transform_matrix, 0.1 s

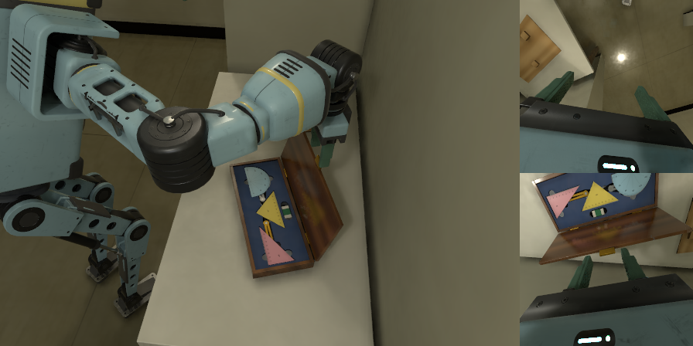R 347 -632 199, -1 0 -100, 58 82 -1, 51. L 468 -5 304, 0 0 -100, 0 100 0, 110. Base. Camera -164 -944 803, 48 45 -76, 69 -72 0
right matrix: -0.817 0.577 -0.009 0.347 0.577 0.817 -0.004 -0.632 0.005 -0.008 -1.000 0.199; gripper: 0.051
left matrix: -1.000 -0.001 0.000 0.468 -0.001 1.000 0.000 -0.005 0.000 0.000 -1.000 0.304; gripper: 0.110
base: 0.000 0.000 0.000

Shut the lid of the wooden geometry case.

right matrix: -0.819 0.574 -0.008 0.348 0.574 0.819 -0.009 -0.632 0.002 -0.012 -1.000 0.196; gripper: 0.046
left matrix: -1.000 -0.001 -0.001 0.468 -0.001 1.000 0.000 -0.005 0.001 0.000 -1.000 0.305
